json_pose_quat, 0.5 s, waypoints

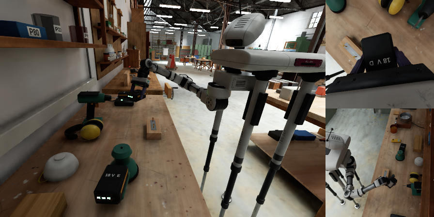R 725 -113 181, 30 43 -85, 82 -57 -1, 72. Camera 678 800 465, -13 -92 -37, -99 12 5
{"arm": {"position": [0.725, -0.113, 0.181], "rotation": [0.129, -0.853, -0.445, -0.241], "gripper": 0.072}}

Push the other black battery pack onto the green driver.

{"arm": {"position": [0.848, -0.101, 0.252], "rotation": [0.054, -0.943, -0.182, -0.273], "gripper": 0.062}}
